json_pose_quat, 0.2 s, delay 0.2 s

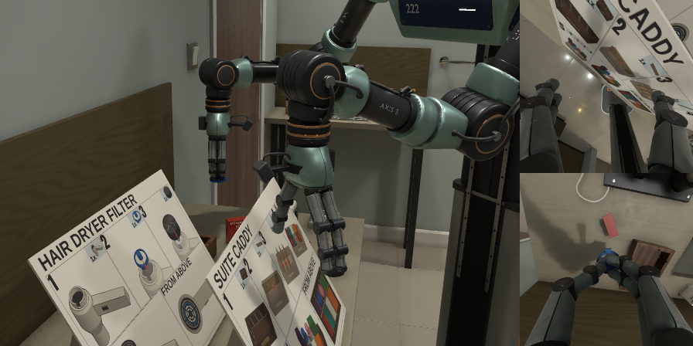R 394 -413 186, 0 0 -100, 47 88 0, 0, tips 0 -9 146, 12 8 147, -12 9 147. L 517 170 252, 0 0 -100, 0 -100 0, 126, tips 0 75 145, 12 -74 147, -12 -74 147. Base. Camera 928 799 581, -45 -84 -29, -88 47 2
{"right": {"position": [0.394, -0.413, 0.186], "rotation": [0.003, 0.241, 0.971, -0.001], "gripper": 0.000, "thumb": [0.000, -0.009, 0.146], "index": [0.012, 0.008, 0.147], "middle": [-0.012, 0.009, 0.147]}, "left": {"position": [0.517, 0.170, 0.252], "rotation": [0.001, -1.000, 0.000, 0.001], "gripper": 0.126, "thumb": [0.000, 0.075, 0.145], "index": [0.012, -0.074, 0.147], "middle": [-0.012, -0.074, 0.147]}, "base": [0.000, 0.000, 0.000]}

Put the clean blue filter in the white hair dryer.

{"right": {"position": [0.396, -0.344, 0.204], "rotation": [-0.001, 0.339, 0.941, 0.000], "thumb": [0.000, -0.004, 0.144], "index": [0.012, 0.004, 0.145], "middle": [-0.012, 0.005, 0.145]}, "left": {"position": [0.517, 0.169, 0.252]}}
